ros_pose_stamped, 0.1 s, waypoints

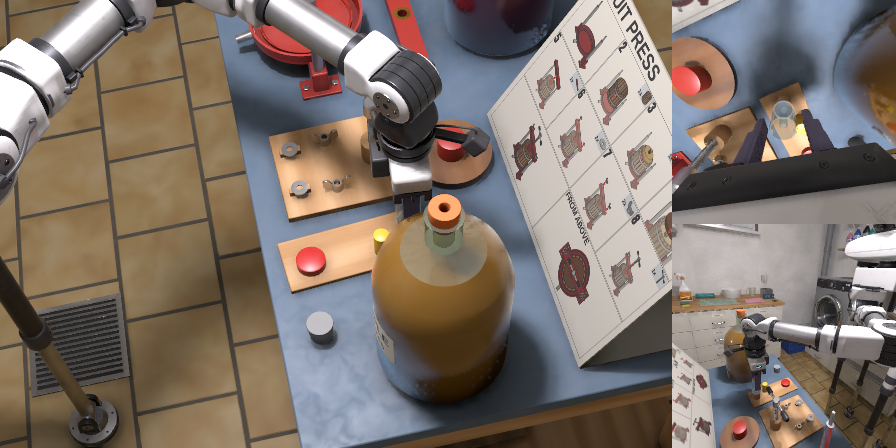R 743 43 87, 0 0 -100, 0 -100 0, 48. Camera 651 -787 1280, 0 56 -83, 99 -9 -7
pose: {position: {x: 0.7427, y: 0.0427, z: 0.0873}, orientation: {x: -1.000, y: 0.001, z: -0.001, w: 0.001}}
gripper: {position: 0.0477}

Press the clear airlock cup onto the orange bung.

pose: {position: {x: 0.7428, y: 0.0426, z: 0.0859}, orientation: {x: -1.000, y: 0.000, z: 0.000, w: 0.000}}
gripper: {position: 0.0004}
